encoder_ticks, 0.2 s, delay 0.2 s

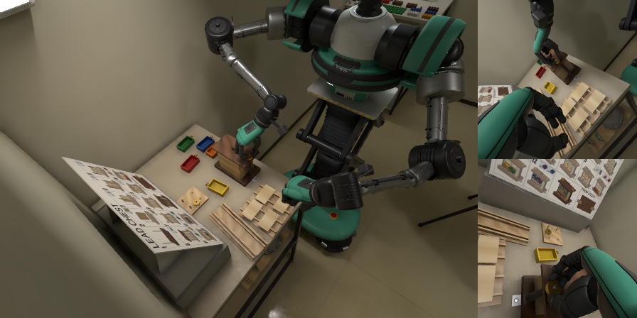R joints 95 44 -111 124 -135 89 -63, 432 -136 938, 1 0 -100, 87 -49 1, 14, tips 13 33 124, 25 62 125, 4 61 125, -10 43 56, -22 42 51. L joints 59 30 -36 78 85 -96 -69, 527 136 1019, 9 -2 -100, 21 98 0, 13, tips 15 -33 124, 24 -61 125, 7 -61 125, -10 -40 66, -21 -39 60. Torso joints 315. Base. Camera 862 297 1672, -41 -48 -78, -67 74 -9
3127,2546,789,3460,509,3055,1332,14,13,33,124,25,62,125,4,61,125,-10,43,56,-22,42,51,2717,2387,1634,2934,3019,952,1262,13,15,-33,124,24,-61,125,7,-61,125,-10,-40,66,-21,-39,60,315,0,0,2048

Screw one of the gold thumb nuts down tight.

3105,2502,819,3416,561,3141,1442,0,26,68,107,20,42,116,6,45,116,-11,44,55,-21,41,51,2718,2386,1633,2933,3019,952,1262,13,15,-33,124,24,-61,125,7,-61,125,-10,-40,66,-21,-39,60,315,0,0,2048
